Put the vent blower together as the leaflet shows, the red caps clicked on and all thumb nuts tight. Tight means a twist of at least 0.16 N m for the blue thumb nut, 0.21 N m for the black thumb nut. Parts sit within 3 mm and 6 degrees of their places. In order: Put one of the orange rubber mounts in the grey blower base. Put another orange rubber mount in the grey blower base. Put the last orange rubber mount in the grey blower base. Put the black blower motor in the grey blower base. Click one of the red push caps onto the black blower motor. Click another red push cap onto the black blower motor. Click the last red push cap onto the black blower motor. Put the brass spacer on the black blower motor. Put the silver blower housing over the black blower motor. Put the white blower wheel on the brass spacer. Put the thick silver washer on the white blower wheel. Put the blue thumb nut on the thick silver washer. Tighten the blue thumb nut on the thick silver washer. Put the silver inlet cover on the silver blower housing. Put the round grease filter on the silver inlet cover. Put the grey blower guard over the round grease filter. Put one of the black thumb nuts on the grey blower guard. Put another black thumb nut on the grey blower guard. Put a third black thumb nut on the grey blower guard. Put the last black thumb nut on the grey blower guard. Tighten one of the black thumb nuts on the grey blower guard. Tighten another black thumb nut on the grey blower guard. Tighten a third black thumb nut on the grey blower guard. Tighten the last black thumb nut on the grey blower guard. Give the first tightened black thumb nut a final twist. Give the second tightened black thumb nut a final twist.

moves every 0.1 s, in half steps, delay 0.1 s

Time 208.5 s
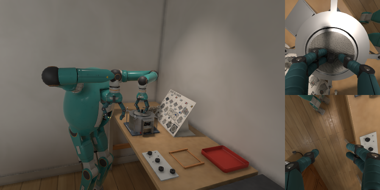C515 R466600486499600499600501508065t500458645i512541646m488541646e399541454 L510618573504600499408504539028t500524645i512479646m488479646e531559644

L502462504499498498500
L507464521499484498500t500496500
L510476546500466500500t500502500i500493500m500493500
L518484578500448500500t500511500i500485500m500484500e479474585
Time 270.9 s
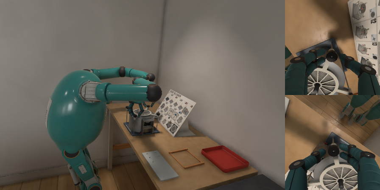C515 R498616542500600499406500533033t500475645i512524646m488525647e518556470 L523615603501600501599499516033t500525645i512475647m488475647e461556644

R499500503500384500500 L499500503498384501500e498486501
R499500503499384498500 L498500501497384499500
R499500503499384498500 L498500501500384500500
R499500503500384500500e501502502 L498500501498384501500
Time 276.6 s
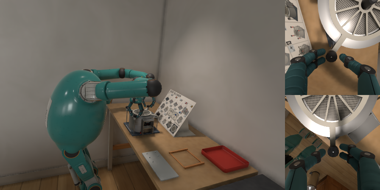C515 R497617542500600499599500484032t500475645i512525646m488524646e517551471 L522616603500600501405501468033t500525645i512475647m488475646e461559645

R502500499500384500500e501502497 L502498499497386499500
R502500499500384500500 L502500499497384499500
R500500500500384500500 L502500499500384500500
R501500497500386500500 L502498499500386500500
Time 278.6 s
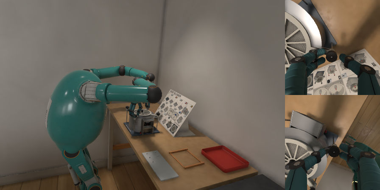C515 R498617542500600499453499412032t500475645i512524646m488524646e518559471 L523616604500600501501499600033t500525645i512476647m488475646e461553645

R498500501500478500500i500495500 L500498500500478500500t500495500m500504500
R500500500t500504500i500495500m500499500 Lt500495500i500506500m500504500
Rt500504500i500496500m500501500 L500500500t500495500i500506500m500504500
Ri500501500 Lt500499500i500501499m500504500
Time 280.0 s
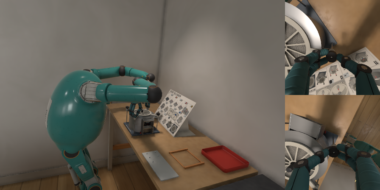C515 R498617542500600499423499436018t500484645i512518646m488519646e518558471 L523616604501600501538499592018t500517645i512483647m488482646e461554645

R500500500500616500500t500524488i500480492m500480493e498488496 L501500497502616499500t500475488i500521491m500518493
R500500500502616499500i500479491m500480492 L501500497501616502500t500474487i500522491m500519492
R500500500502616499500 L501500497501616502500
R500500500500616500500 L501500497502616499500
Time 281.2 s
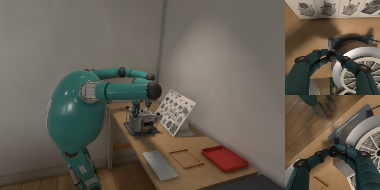C515 R497617541500600499537501593017t500484644i512517646m488518646e517554470 L523616603501600501512501401017t500517645i512483647m488483646e461557645

R502500504500618500500 L498500501503616501500
R504500503500616500500 L498500501502616499500
R504500503500616500500 L498500501500616500500
R503500501500616500500 L499500503501616502500
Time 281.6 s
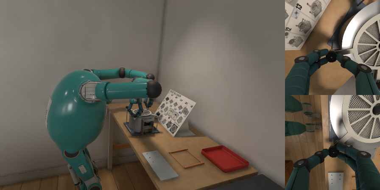C515 R497617542500600499595501531017t500483645i512517646m488518646e517552471 L523616603501600501431501428017t500517645i512483647m488483646e461559645

R503500501500616500500e498486501 L499500503503616501500
R503500501500618500500 L499500503502616499500
R503500501500608500500t500519491i500485495m500486495 L499498503500606500500t500481491i500517494m500514495
R503500501500568500500t500507498i500495499m500495499 L501498502500568500500t500493497i500506498m500505498
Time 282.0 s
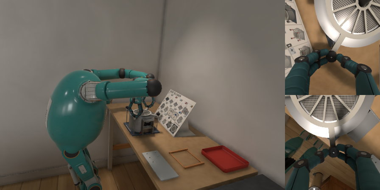C515 R497617542500600499579499438017t500484645i512517646m488518646e517549471 L522616604501600501401501517017t500517645i512483647m488483646e461560646

R502500499500524500500t500499500i500501500m500501500 L500500500t500501500i500499500m500499500
Rt500498500i500502500m500502500 Lt500502500i500498500m500498500
Rt500497500i500503500m500503500 L500500500t500503500i500497500m500497500
Rt500497500i500504500m500504500 Lt500504500i500497500m500497500
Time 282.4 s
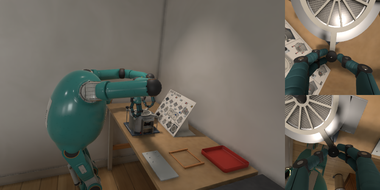C515 R497617542500600499565499424021t500481645i512519646m488520646e517549471 L522616604501600500407501536021t500519645i512481647m488480646e461560646

Rt500495500i500504500m500504500 Lt500505500i500495499m500495500
Ri500504500m500502500 Lm500497500
Rt500497500 Lt500503500
Li500499500
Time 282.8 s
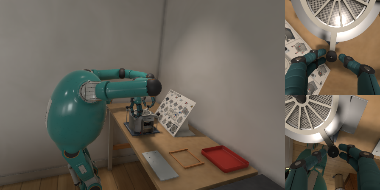C515 R497617542500600499565499424031t500475645i512524646m488524646e517549471 L522616604501600500406500535032t500525645i512476646m488476646e461560646

hold
hold
R499500498500452500500 L500500500500452500500
R499500498500402500500 L499500498500404500500
R499500498500384500500e500504500 L501500497500386500500
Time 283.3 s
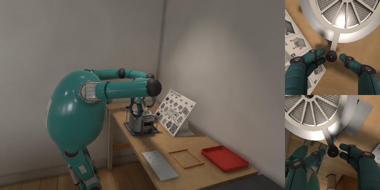C515 R497617542500600499582499442032t500475645i512524647m488524646e517550471 L522616604501600501401501511033t500526645i512475646m488476646e461560646

R499498498499384498500 L501500497498384501500
R499498498499386498500 L501498497497384499500
R499500498500384500500 L501500497499384498500
R501500497500384500500 L502500499500384500500e501488497
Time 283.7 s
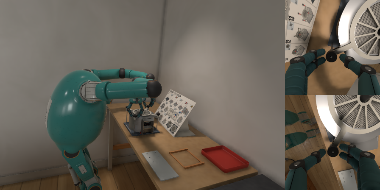C515 R497617542501600499597500526032t500475645i512524647m488524646e517551471 L522616603501600501428501431033t500526645i512475646m488476646e461559645

R501500497500384500500 L502500499498384501500
R502500499500384500500e499502498 L502498499497384499500
R502500499500384500500 L503500501497384499500
R502500499500384500500 L503500501500386500500
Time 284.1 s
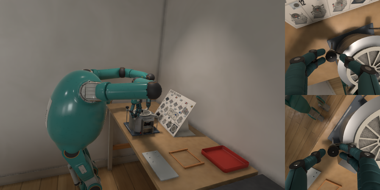C515 R497617541500600499542501591032t500475645i512524647m488524646e517553470 L523616603501600501506501400033t500526645i512475646m488476646e461558645

R502502499499382498500 L503502501498384501500
R504500500499384498500 L503500501498384501500
R503500501498386501500e501502502 L501498502498384501500
R501500502498384501500 L501500502500384500500
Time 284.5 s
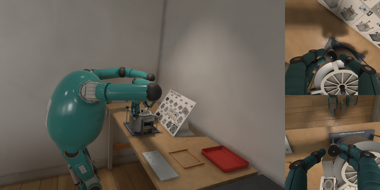C515 R498617541500600499447501585032t500475645i512524647m488524646e518555470 L523616603500600500587500450033t500526645i512475646m488476646e461557644

R501498502500384500500 L499500503500384500500
R501500502500384500500 L499500503500386500500
R502500504500384500500 L499500503499384498500
R501500502500384500500e501504502 L499500503497384499500
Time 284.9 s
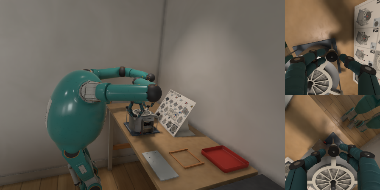C515 R498617542500600499401500513032t500475645i512524647m488524646e518557471 L523616604501600501594499535033t500526645i512475646m488476646e461555645

R501500502501384497500 L499500503498386501500
R499500503501384497500 L498500501498384501500
R498500501500386500500 L497500499498384501500
R498500501498384501500e502502504 L498500501500384500500e498484501
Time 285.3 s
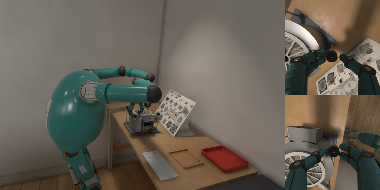C515 R498617542501600499420500440032t500475645i512524647m488524646e518558471 L523616604501600501543499590033t500526645i512475646m488476646e461555645

R499500503500392500500t500503500i500496500m500496500 L498500501500394500500t500497500i500504500m500503500
R499500503500434500500t500504500i500495500m500495500 L500500500500434500500t500496500m500504500
R500500500500476500500t500504500i500495500 L500498500500476500500t500496500i500504500
Rt500504500i500495500m500495500 Lt500496500i500504500m500504500
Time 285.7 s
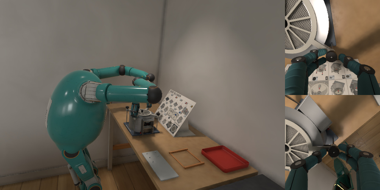C515 R498617542500600499470499405025t500478645i512520647m488521647e519559471 L523616604500600501482499598026t500522645i512479646m488479646e461552644

R500500500t500504500i500495500m500501500 Lt500496500i500504500m500504500
Rt500504500i500495500m500501500 Lt500496500i500504500m500504500
Rt500501500i500499500m500498500 Lt500501500i500505500m500499500
Rt500509496i500492496m500490497 Lt500495499i500504499m500504499
Rt500519491i500483493m500482494 Lt500485494i500511496m500512496
Rt500525487i500478490m500478491 Lt500481491i500514494m500515494
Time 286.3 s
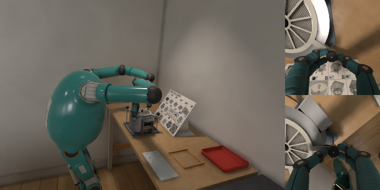C515 R498617542500600499470499405018t500483645i512517646m488519646e519559471 L523616604500600501482499598019t500518645i512483647m488482646e461552645

R500500500500508500500 L500500500500508500500t500482492m500514495
R500500500500548500500t500524488 L500500500500548500500t500482493i500515495m500515495
R502500499500592500500i500480492 L503500501500592500500
R502498499500612500500 L502500499500612500500
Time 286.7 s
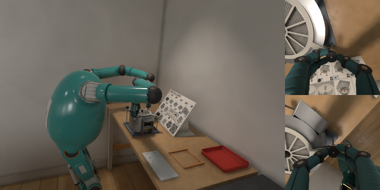C515 R498617542500600499447499415017t500483644i512517646m488518646e519559471 L523616604500600501507499600018t500517645i512483646m488482646e461553645

R502500499500616500500e497488499 L502500499502614499500t500480491i500516494m500516494
R502500499502616499500 L502500499502616499500t500477489i500518492m500518493
R500498500502616499500 L502500499502616499500t500475488i500520492m500520492
R500500500500616500500 L501500497501616502500t500474487i500520491
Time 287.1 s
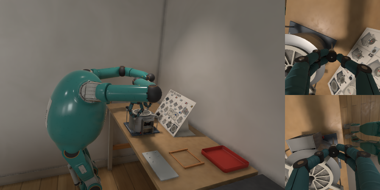C515 R498617542500600499400500497017t500483644i512517646m488518646e518557470 L523616604501600501587499550017t500517645i512483646m488483646e461555645

R502500499500616500500 L501500497503616501500
R500500500500616500500e499488498 L501500497502616499500
R500500500500616500500 L501500497500616500500
R501500502500618500500 L499500498500616500500
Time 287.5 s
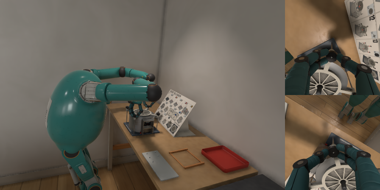C515 R498617541500600499434501575017t500483644i512517646m488518646e518556470 L523616603500600501594500465017t500517645i512483646m488483646e461557644

R501500502500616500500 L498500496502616499500
R501500502500616500500 L498500496502616499500
R501500502500616500500e497486499 L499500498501616502500
R501500502500616500500 L497500499501616502500
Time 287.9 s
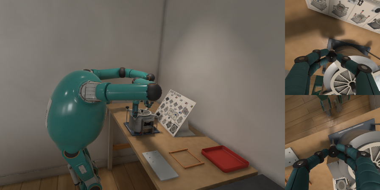C515 R497617541500600499504501600017t500483644i512517646m488518646e518555470 L523616603501600501543501410017t500517645i512483646m488483646e461558645

R503500501499616498500 L497500499500616500500
R503500501499616498500 L497500499500616500500
R501500502500616500500 L497500499502616499500
R503500501500616500500e500488500 L498500501502616499500
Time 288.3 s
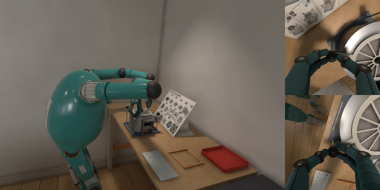C515 R497617542500600499586501551017t500483644i512516646m488518646e517553471 L523616603501600501448501414017t500517645i512483646m488483646e461559645

R503500501500616500500 L498500501501616502500
R503500501500618500500 L498500501501616502500
R503500501500616500500 L499500503502614499500
R502500499500616500500 L499500503502616499500
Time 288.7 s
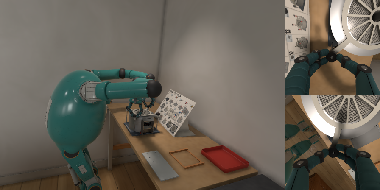C515 R497617542500600499594500467017t500483644i512516646m488518646e517551471 L522616603501600501401501484017t500517645i512483646m488483646e461560645

R502500499500608500500t500519492i500485494m500485494e498488501 L499500503500608500500t500481491i500516494m500516494
R500500500500566500500t500506498i500495499m500495499 L501500502500566500500t500493497i500506498m500506498e498496501
R500500500500524500500t500499500i500501500m500501500 L500500500500524500500t500501500i500499500m500499500
Rt500498500i500502500m500502500 L500500500t500502500i500498500m500498500
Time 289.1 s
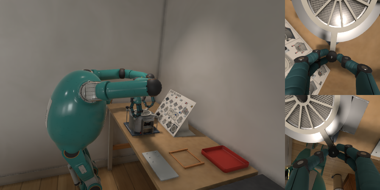C515 R497617542500600499565499424019t500482645i512517647m488519647e517549471 L522616604501600501407501536019t500518645i512483646m488482646e461560646

Rt500497500i500503500m500503500 Lt500503500i500497500m500497500
Rt500497500i500504500m500504500 Lt500503500i500496500m500496500
Rt500495500i500506500m500504500 Lt500505500i500495500m500495500
Ri500504500
Lm500498500
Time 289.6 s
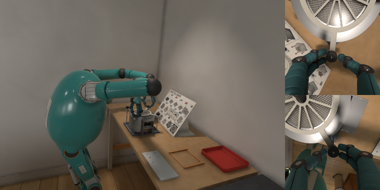C515 R497617542500600499565499424029t500477645i512523646m488524647e517549471 L522616604501600501407500536030t500523645i512477647m488477646e461560646

Ri500501500
Rt500499501
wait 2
R499500498500452500500 L500500500500452500500
R499500498500402500500 L499500498500402500500
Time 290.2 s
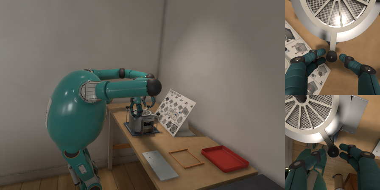C515 R497617542500600499576499435033t500474646i512524647m488524647e517549471 L522616604501600501402501522032t500525645i512476647m488476647e461560646

R499500498500386500500 L501500497500386500500
R499498498500386500500 L501500497498386501500
R501500497499384498500 L501500497497384499500
R501500497499384498500e501502497 L502500499499384498500
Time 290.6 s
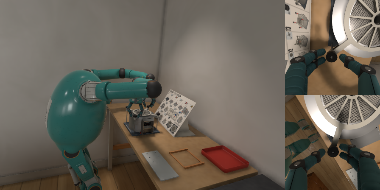C515 R497617542500600499599500516033t500474646i512524647m488524647e517552471 L522616603501600501420501439032t500525645i512476647m488476647e461559645

R499500498500384500500 L500500500500386500500
R501500497500384500500 L502500499498384501500
R501500497500384500500 L502498499497384499500
R502500499498384501500 L502500499499384498500e499490498
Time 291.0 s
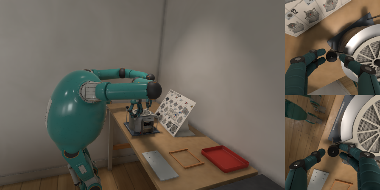C515 R497617541500600499560500580033t500474646i512524647m488524647e518553470 L523616603500600501484501401032t500525645i512476647m488476647e461559645

R502500499497384499500 L503500501500384500500
R503500501500384500500e500502500 L503500501498384501500
R503502501500386500500 L501502502498384501500
R503500501500384500500 L501500502499384498500
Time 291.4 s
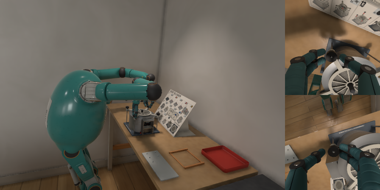C515 R498617541500600499477501597033t500474646i512524647m488524647e518554470 L523616603500600501566501425032t500525645i512476647m488476647e461557644

R501498502500384500500 L501498502499384498500
R501500502500386500500 L501498502498386501500
R503500501500384500500e501502502 L502500504498384501500
R503500501500384500500 L501502502500386500500
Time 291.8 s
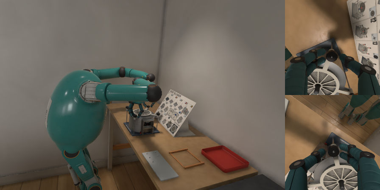C515 R498617542500600499406500534033t500474646i512524647m488524647e518557470 L523616603500600501599500514032t500525645i512476647m488476647e461556644

R501500502499384498500 L499500503500386500500e498488501
R499500503499384498500 L499498503497384499500
R499500503500386500500 L498500501497384499500
R499500503500386500500e500504500 L496500502500384500500
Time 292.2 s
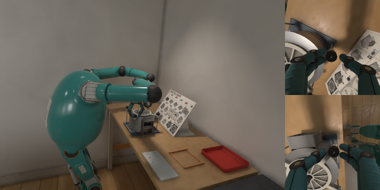C515 R498617542500600499414499450033t500474646i512524647m488524647e518559471 L523616604501600501553499585032t500525645i512476647m488476647e461554645

R499500503500384500500 L498500501500386500500
R498500501500392500500t500505500i500496500m500496500 L497500499497394499500t500497500i500504500m500504500
R498502501500432500500t500506500i500495500m500495500 L497504499498432501500t500496500i500505500m500505500
Rt500506500i500495500m500495500 Li500505500m500505500
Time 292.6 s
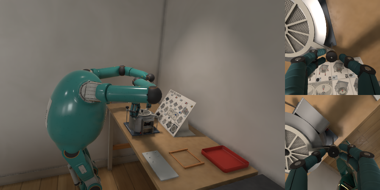C515 R498617542500600499468499405027t500478646i512522647m488522647e519560471 L523616604501600501484499599028t500523645i512478647m488478647e461553645

Rt500506500i500495500m500495500 L500498500500496500500t500496500i500505500m500505500
Rt500506500i500495500m500499500 Lt500496501i500505500m500505500
Rt500501500i500498500 Lt500496501i500505500m500500499
Rt500511495i500493497m500492497 Lt500497499i500504499m500504499
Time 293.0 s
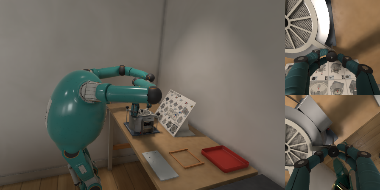C515 R498617542500600499470499405021t500482646i512519647m488520647e519560471 L523616604501600501482499598021t500520646i512482647m488481647e461553645

Rt500520490i500485494m500484494 Lt500487494i500512496m500512496
Rm500484494 Lt500478488i500519491m500520492
Ri500485494 Lt500475487i500522490m500522491
R499498498500508500500m500484495 L500500500500508500500i500522490m500522491
R501498497500548500500 L502500499500548500500
